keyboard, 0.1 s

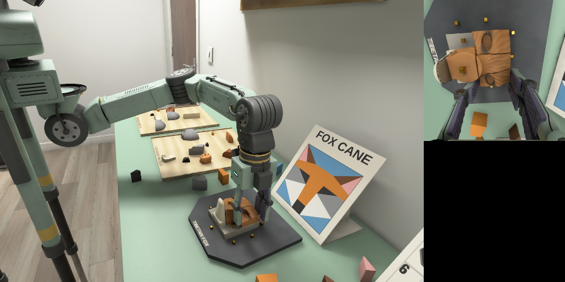R 97 399 417, 2 100 -3, 93 -1 38, 51. Base. Camera 1311, 1 45 89, 100 -2 0

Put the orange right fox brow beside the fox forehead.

> r1 z14
